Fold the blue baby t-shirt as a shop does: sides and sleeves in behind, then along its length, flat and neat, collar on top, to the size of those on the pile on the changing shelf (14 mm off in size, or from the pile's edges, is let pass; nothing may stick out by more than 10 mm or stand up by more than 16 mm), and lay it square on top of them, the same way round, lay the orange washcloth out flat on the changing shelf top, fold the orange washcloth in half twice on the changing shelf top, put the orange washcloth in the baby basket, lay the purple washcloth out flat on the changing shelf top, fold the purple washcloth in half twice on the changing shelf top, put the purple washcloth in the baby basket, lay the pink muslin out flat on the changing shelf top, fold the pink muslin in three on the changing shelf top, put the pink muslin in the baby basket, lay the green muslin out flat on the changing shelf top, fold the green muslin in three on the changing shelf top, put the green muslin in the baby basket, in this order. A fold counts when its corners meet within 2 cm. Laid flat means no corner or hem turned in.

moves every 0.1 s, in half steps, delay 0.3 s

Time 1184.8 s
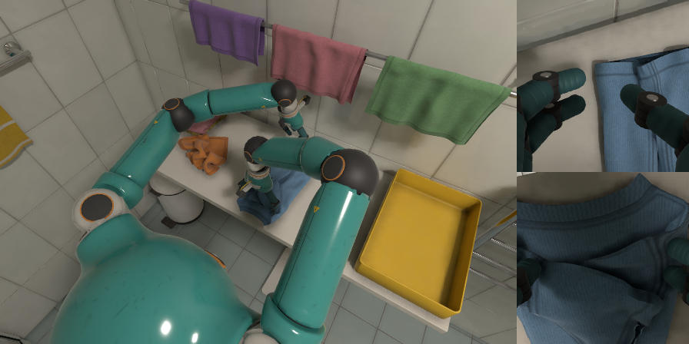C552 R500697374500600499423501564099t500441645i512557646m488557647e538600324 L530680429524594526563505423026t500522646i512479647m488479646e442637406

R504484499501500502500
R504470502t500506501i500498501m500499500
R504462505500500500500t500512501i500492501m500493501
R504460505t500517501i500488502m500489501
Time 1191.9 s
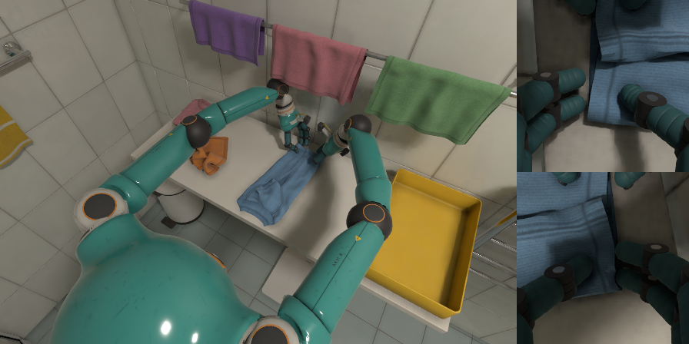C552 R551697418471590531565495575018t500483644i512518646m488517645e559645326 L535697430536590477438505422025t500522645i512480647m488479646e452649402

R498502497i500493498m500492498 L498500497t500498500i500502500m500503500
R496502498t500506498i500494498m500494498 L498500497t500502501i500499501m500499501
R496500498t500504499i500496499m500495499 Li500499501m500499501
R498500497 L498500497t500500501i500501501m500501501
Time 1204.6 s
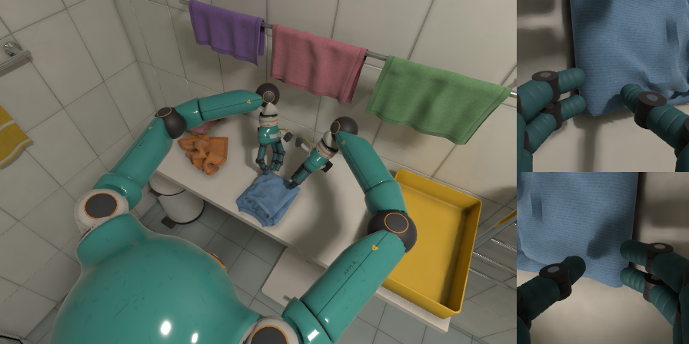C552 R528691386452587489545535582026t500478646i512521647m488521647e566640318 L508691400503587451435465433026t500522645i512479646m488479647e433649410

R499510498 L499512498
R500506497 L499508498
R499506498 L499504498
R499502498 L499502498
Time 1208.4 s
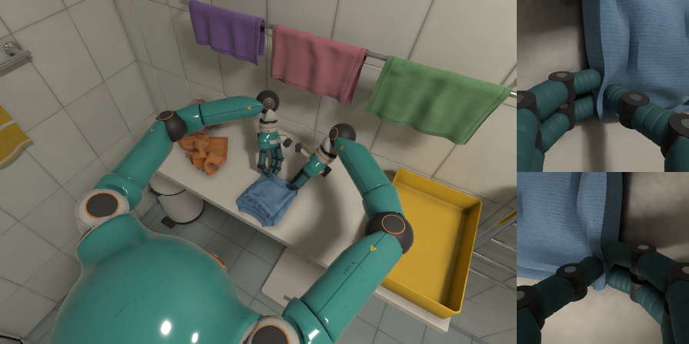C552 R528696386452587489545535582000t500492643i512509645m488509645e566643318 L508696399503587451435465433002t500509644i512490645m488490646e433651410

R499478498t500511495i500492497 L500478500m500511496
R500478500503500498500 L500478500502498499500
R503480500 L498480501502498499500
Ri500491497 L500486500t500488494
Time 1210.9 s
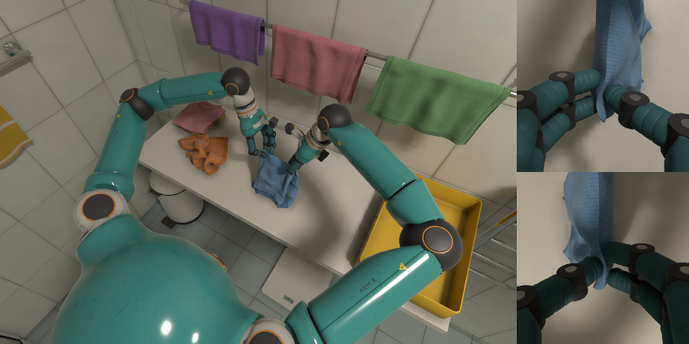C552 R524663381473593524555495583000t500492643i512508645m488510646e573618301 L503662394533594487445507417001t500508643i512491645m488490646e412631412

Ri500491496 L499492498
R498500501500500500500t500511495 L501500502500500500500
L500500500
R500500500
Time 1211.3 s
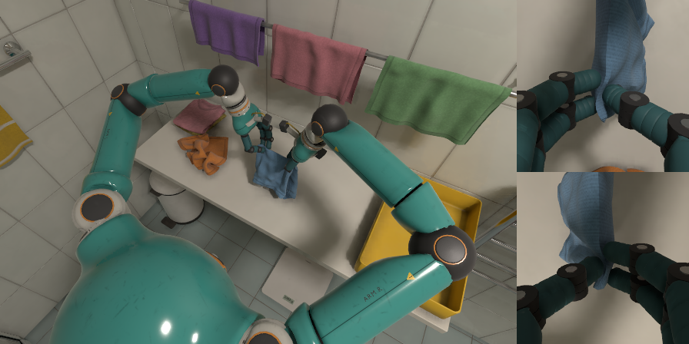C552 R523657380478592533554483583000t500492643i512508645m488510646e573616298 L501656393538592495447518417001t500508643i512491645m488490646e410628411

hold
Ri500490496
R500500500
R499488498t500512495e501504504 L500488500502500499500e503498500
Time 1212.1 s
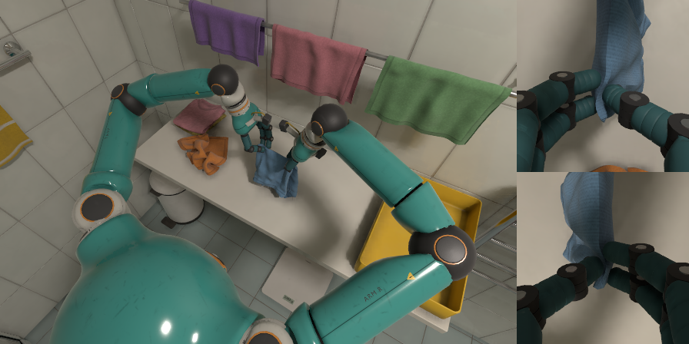C552 R522655380478592533554483583000t500492644i512508646m488510646e573616299 L501654393538592496447519417001t500508643i512491645m488490646e411627411

R500458500e490474497 L499458498e500466487
R499462498e488472494 L499462498501500502500e499464486
R500458500e485470494 L500460500e496460483
R500466500e482476494 L500466500e495464481
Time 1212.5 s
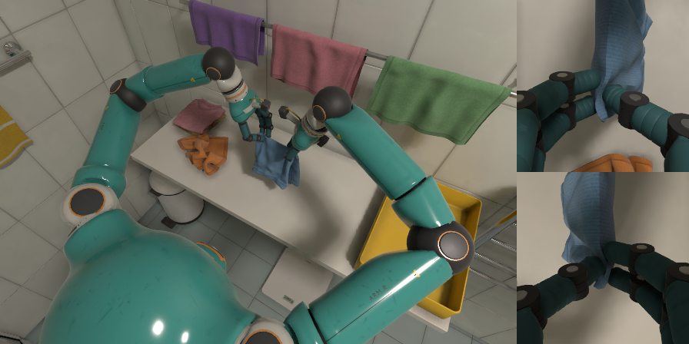C552 R522643380479591535554481582000t500493644i512508646m488510646e572612300 L501642392539592497447520418001t500508643i512491645m488490646e412621409

R501478502e481482492 L501478502e495472478
R504496505498500501500e482492494 L502494506498498501500e494482479
R504512505497500502500e490508500 L504510505497500502500e500500490
L502514503
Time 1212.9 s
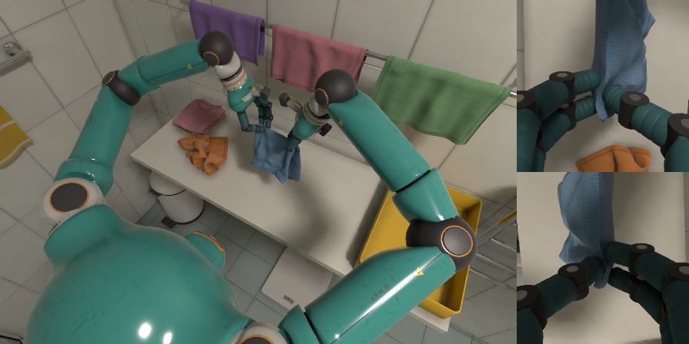C552 R522635379479591535554481582000t500493644i512508646m488510646e569608299 L501635392539592497447520418001t500508643i512491645m488490646e412614406

hold
R500490500
hold
hold
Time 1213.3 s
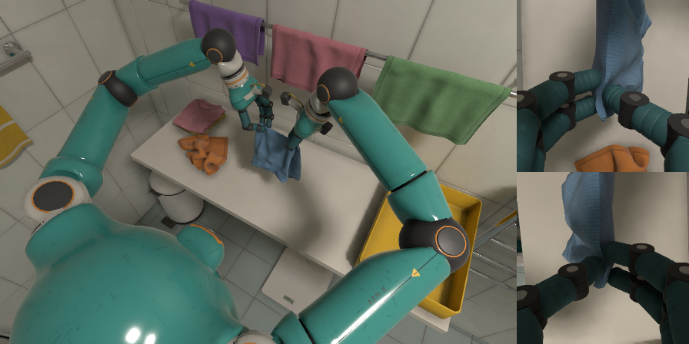C552 R523637380478592532554484583000t500493644i512508646m488510646e567608298 L502636393537593495446517417001t500508643i512491645m488490646e412613403

hold
hold
hold
hold
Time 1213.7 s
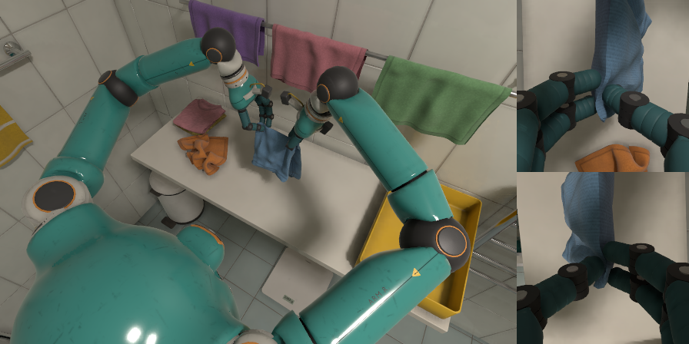C552 R523636380478592533554483583000t500493644i512508646m488510646e567608298 L501635393538593496446518418001t500508643i512491645m488490646e412613403

hold
hold
hold
hold
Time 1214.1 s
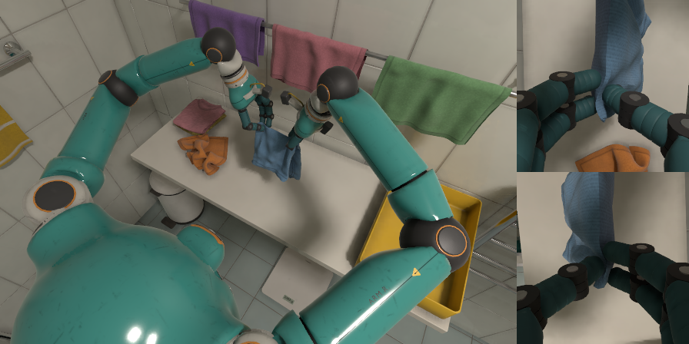C552 R523636380478592533554483583000t500493644i512508646m488510646e567608298 L501635393538593496446518418001t500508643i512491645m488490646e412613403

hold
hold
hold
hold
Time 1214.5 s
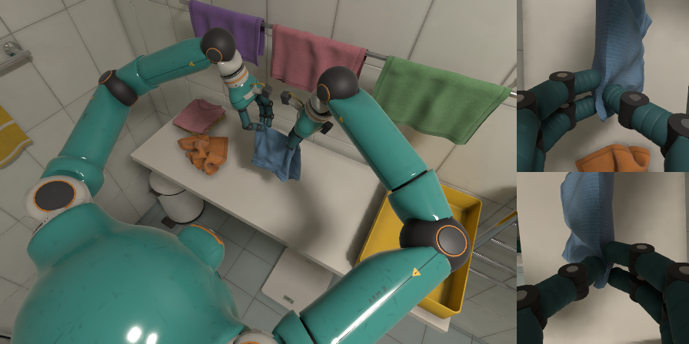C552 R523636380478592533554483583000t500493644i512508646m488510646e567608298 L501635393538593496446518418001t500508643i512491645m488490646e412613403

hold
hold
hold
B500501500
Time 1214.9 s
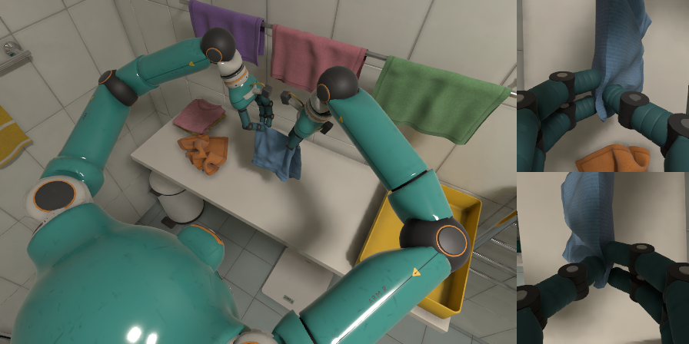C552 R523636380478592533554483583000t500493644i512508646m488510646e567608298 L501635393538593496446518418001t500508643i512491645m488490646e412613403

B500504500
B500510500
B500516500
B500522500
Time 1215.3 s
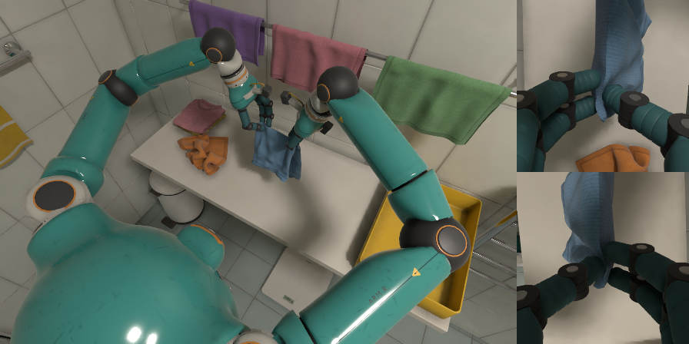C552 R522636380478592533554483583000t500493644i512508646m488510646e566608299 L501635393538593496446518418001t500508643i512491645m488490646e411613404

B500526500
B500530500
B500533500
B500535500
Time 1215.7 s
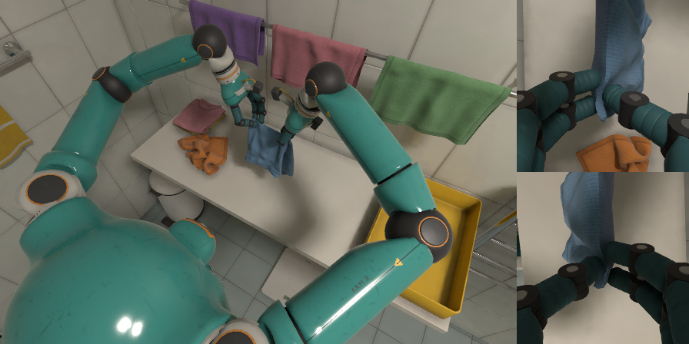C552 R516636385478592533554483583000t500493644i512508646m488510646e562608302 L495635397538593496446518418001t500508643i512491645m488490646e406613407

B500536500
B500536500
B500535500
B500533500
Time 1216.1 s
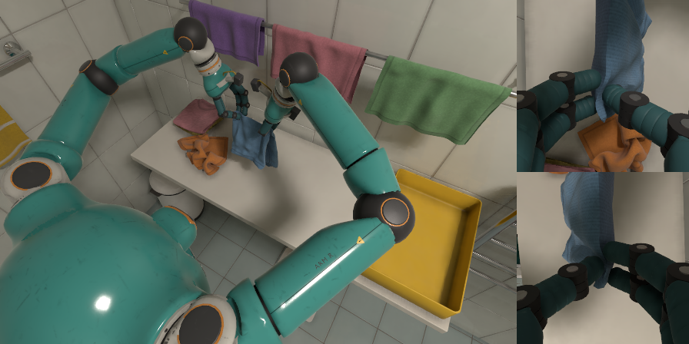C552 R505636393478592533554483583000t500493644i512508646m488510646e550608310 L483635406538593496446518418001t500508643i512491645m488490646e395613415

B500530500
B500526500
B500522500
L502500499 B500517500
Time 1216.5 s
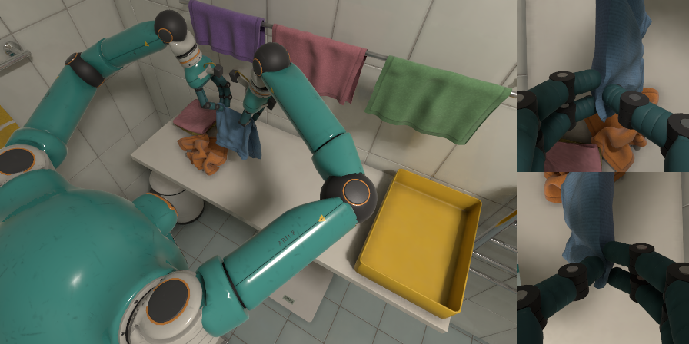C552 R492636402478592533554483583000t500493644i512508646m488510646e538608319 L471635414538592496446518418001t500508643i512491645m488490646e383613424

B500511500
hold
hold
hold
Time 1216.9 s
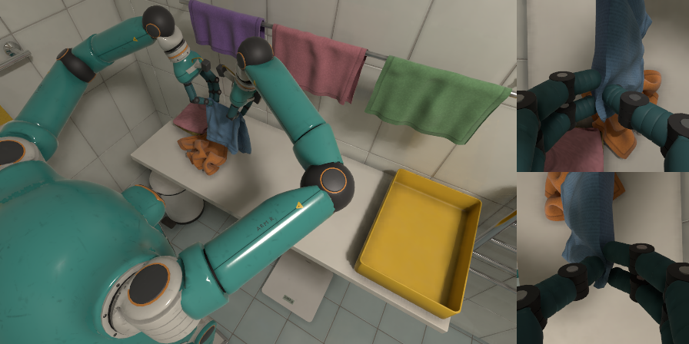C552 R485636407478592533554483583000t500493644i512508646m488510646e529608325 L463635420538592496446518418001t500508643i512491645m488490646e374613430

hold
hold
hold
hold
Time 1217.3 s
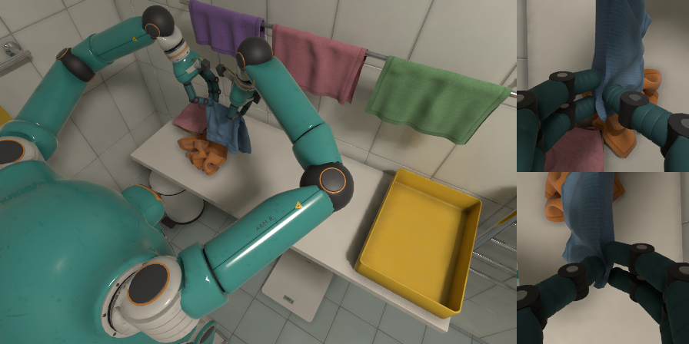C552 R485636407478592533554483583000t500493644i512508646m488510646e529608325 L464635419538593496446518418001t500508643i512491645m488490646e374613430

R476500509503500498500 L478500507504500499500
R452500520509500495500 L452500517509500495500
R440500525511498494500 L439500523511498494500
R443500525511500494500 L442500523509498495500
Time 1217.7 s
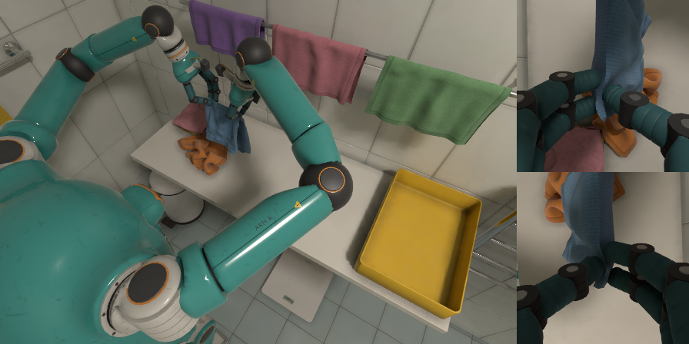C552 R484636408478592534554482582000t500493644i512508646m488510646e528608326 L462635420538592497446519418001t500508643i512491645m488490646e372613430

R449502526511500494500 L449502523509500495500
R450502527511500494500 L452502526510500497500
R450502527511498494500 L450502527510500497500
R451500529511498494500 L453500527509498495500
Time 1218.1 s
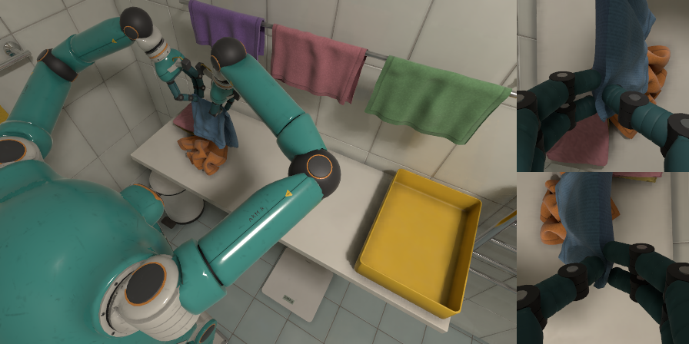C552 R473636413482590540552474581000t500493644i512508646m488510646e525607331 L452635425542591504448527419000t500508643i512491645m488490646e361613430

R453500527511500494500 L453502527509498495500
R456502528511500494500 L456500528512500496500
R456502528511500494500 L456502528512500496500
R455502531511500494500 L457502529511498494500
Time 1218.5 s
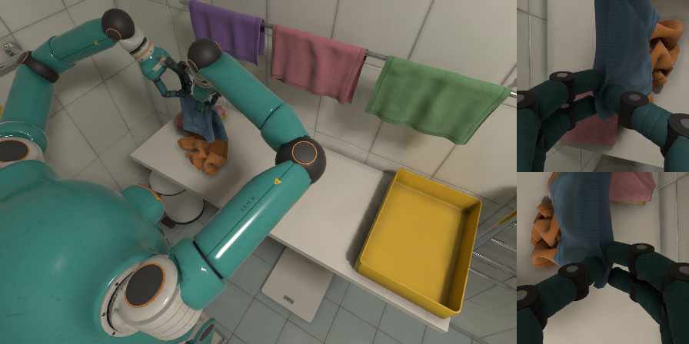C552 R461636420486587548550465579000t500493644i512508646m488510646e517605339 L440635432545589511450535421000t500508643i512491645m488490646e345614428

R457502532513498494500 L457502532513498494500
R456502535517498492500 L456502535515498493500
R457504539518500491500 L457504539517500492500
R459506545518500491500 L458504546518500491500
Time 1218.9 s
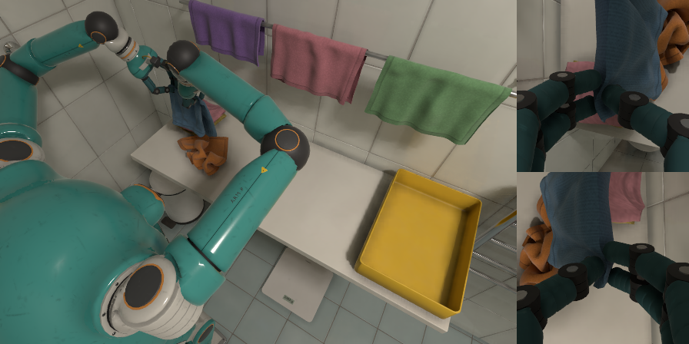C552 R452636427490583555548456576000t500493644i512508646m488510646e510604345 L431636438549585520453545424000t500508643i512491645m488490646e332613423

R462504548518498491500 L460504550518500491500
R466504550518498491500 L466504550518498491500
R473506550518500493500 L473506550518498491500
R482508548518500493500 L481506546517500492500
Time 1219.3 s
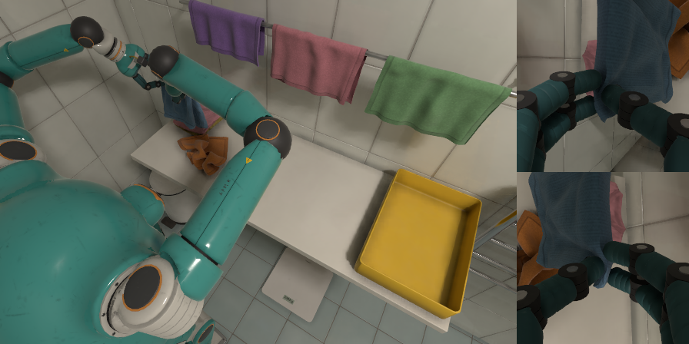C552 R443637437495576565543443570000t500493644i512508646m488510646e502604351 L422637448554579530456557430000t500507643i512491645m488491646e320610415

R491506543518498491500 L491506543517500492500
R499508537520498489500 L500506538518498491500
R509510534523498490500 L507510535521496491500
R517514535523498490500 L515512534523496490500
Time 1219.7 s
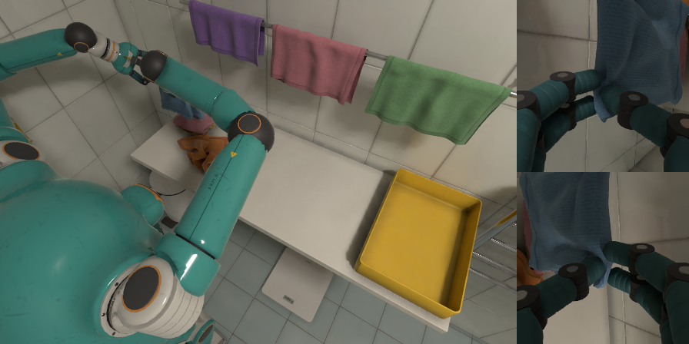C552 R439638447499567574539432562000t500493644i512508646m488510646e495606354 L418638459559570540461568438000t500507643i512491645m488491646e314608410

R523514538525498490500 L521516537524496488500
R525518541525496490500 L527518540526496487500
R531520545524496488500 L531520542526498487500
R531520542523496490500 L529518543523498490500e519544521
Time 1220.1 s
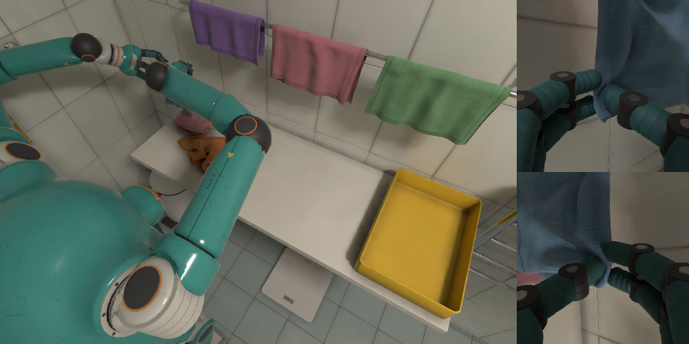C552 R442640454502556583533421552000t500493644i512508646m488510646e494608355 L420639466562560551467578447000t500507643i512491645m488491646e314609411

R518514526515498493500 L517512528515498493500
L506502508
R500498500
hold
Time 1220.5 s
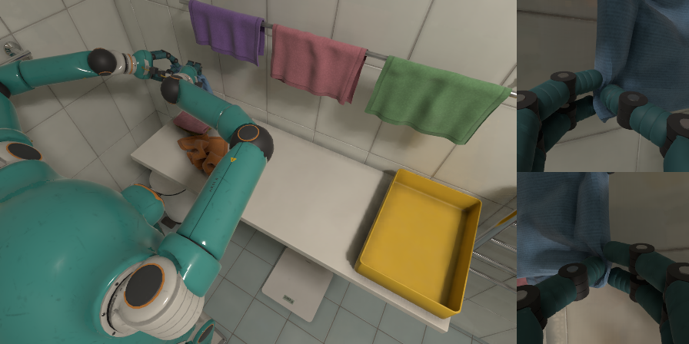C552 R448644463504542591525411539000t500493644i512509646m488510646e496615355 L427643475565546561475588461000t500507643i512492645m488491646e317618415

hold
L501502502
hold
R503500500
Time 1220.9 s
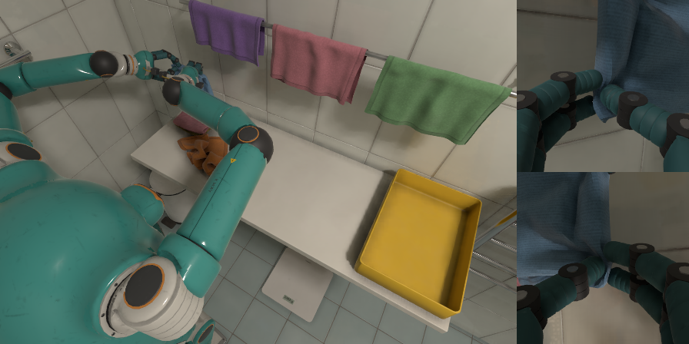C552 R448643464504540591524411538000t500493644i512509646m488510646e495616355 L427643475565544561476589462000t500507643i512492645m488491646e317620415

hold
hold
hold
hold
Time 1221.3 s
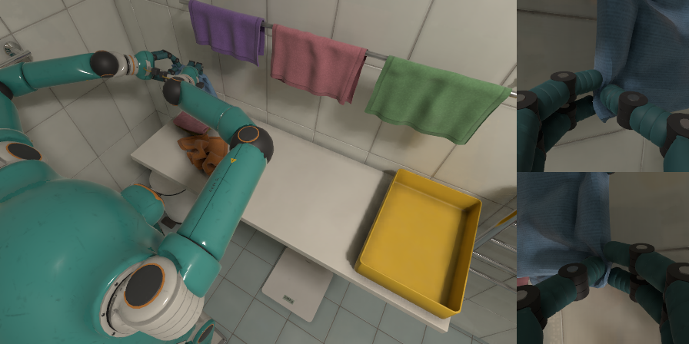C552 R448644464504540591524411538000t500493644i512509646m488510646e496616355 L427643475565544561476589462000t500507643i512492645m488491646e318620415

hold
hold
hold
hold
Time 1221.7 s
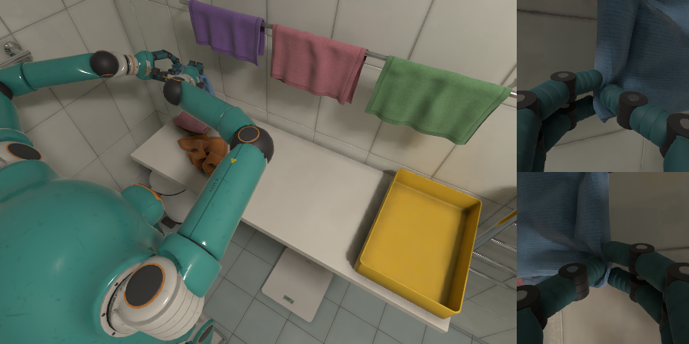C552 R448644464504540591524411538000t500493644i512509646m488510646e496616355 L427643475565544561476589462000t500507643i512492645m488491646e318620415

hold
hold
hold
hold
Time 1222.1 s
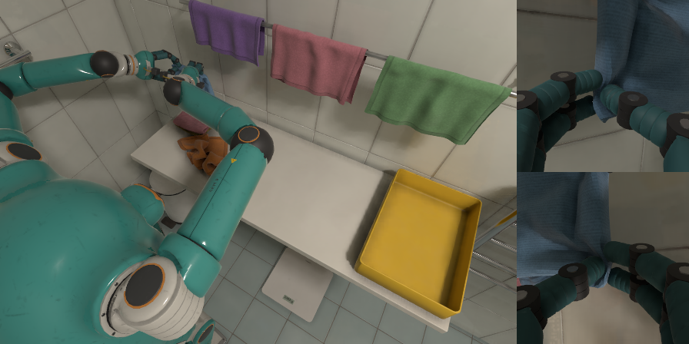C552 R448644464504540591524411538000t500493644i512509646m488510646e496616355 L427643475565544561476589462000t500507643i512492645m488491646e318620415

hold
hold
hold
hold
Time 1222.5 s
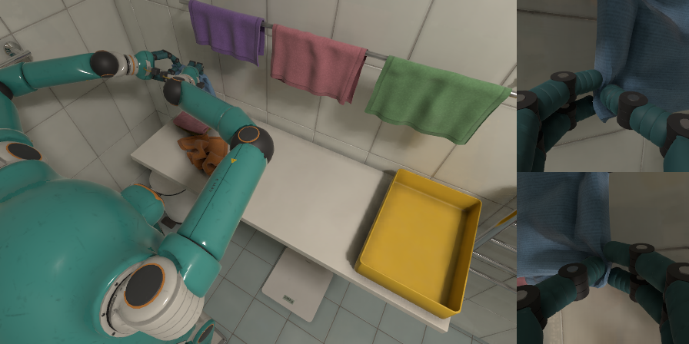C552 R448644464504540591524411538000t500493644i512509646m488510646e496616355 L427643475565544561476589462000t500507643i512492645m488491646e318620415

hold
hold
R501500502 L501500502
R506502511502500499500 L506500511502500499500
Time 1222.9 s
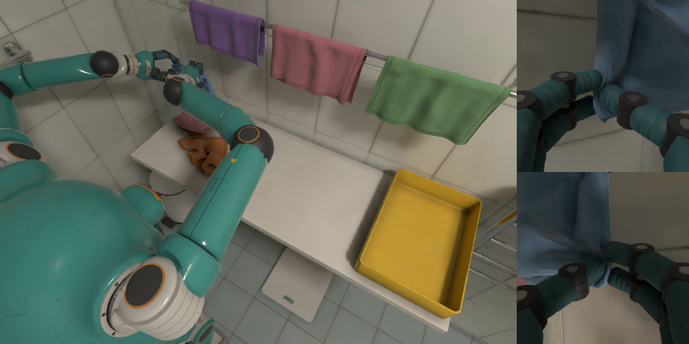C552 R448644464504540591524411538000t500493644i512509646m488510646e496616355 L427643475565544561476589462000t500507643i512492645m488491646e318620415

R512502521503500498500 L512502521503500498500
R516504526503500498500 L516504526503500498500
R516504526503500498500 L517504528503500498500
R516504526506500498500 L516504526506498498500
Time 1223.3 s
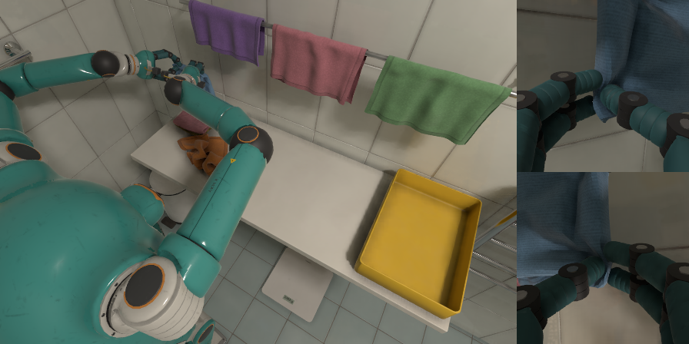C552 R450644466504539592524410537000t500493644i512509646m488510646e495616356 L428643477566543562476590463000t500507643i512492645m488491646e319622416

R516504526506500498500 L516504526506498498500
R517506525 L516506526505500496500
R516506526503500498500 L516506526
R517510528505500496500 L517510528503500498500
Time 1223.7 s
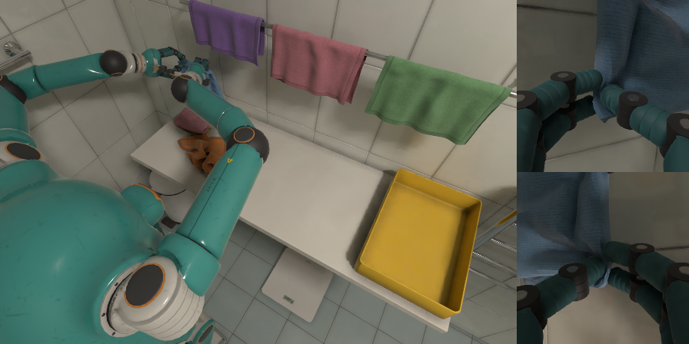C552 R453645472505536593522409535000t500493644i512509646m488510646e493618357 L432644483566540564478591465000t500507643i512492645m488491646e323626419

R518512529 L517510530
R517514525503500500500 L516514526
R513514520503500500500 L513514520502500499500
R507520512502500499500 L507520512
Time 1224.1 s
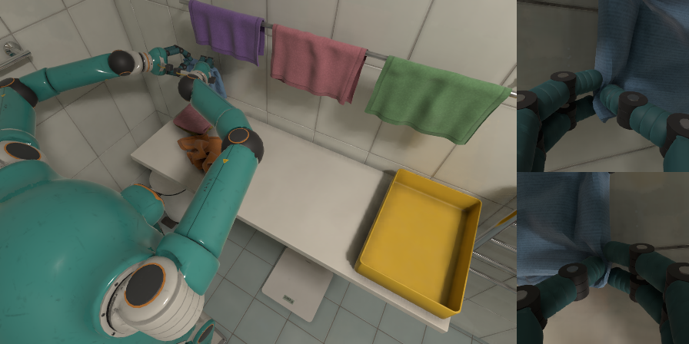C552 R457647478505534594520408533000t500493643i512509646m488510646e489620358 L436646489567538564480592467000t500507643i512492645m488491646e328630421

R504520505 L501520504
R500524500 L498524501
R500526500 L500526500
R500530500 L500530500
